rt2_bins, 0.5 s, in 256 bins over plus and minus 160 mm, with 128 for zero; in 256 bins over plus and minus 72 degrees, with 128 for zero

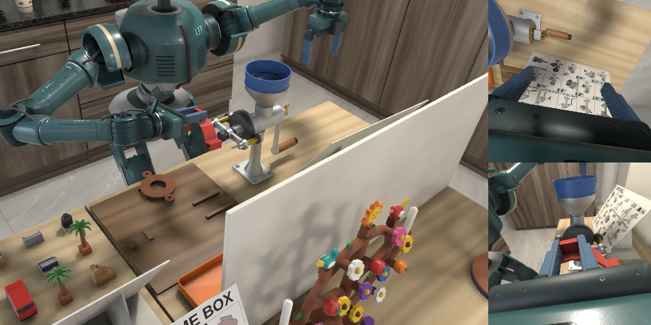R 395 -133 1069, -6 99 -15, 99 8 13, 27. L 440 264 1150, 0 0 -100, 0 100 0, 110. Base. Camera 1192 -697 1682, -58 54 -62, 64 77 7

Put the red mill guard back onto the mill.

0 138 202 141 139 139 124 206 128 128 128 128 128 128 0 128 128 128
